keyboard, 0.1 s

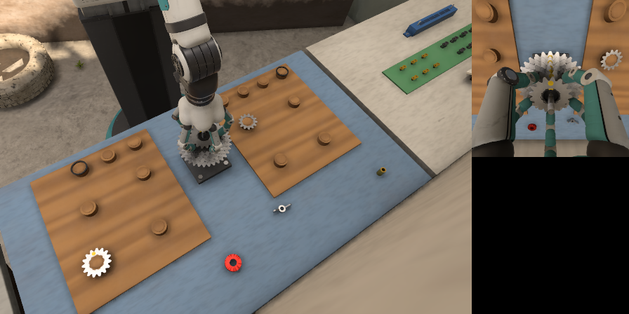R -49 633 402, 0 100 0, 93 0 -36, 71, tips 0 -44 147, 42 -13 147, 25 35 146, -25 35 146, -41 -13 146. Base. Camera 770, 4 88 47, 100 -5 0

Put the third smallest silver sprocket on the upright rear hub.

> a1 w1 x15
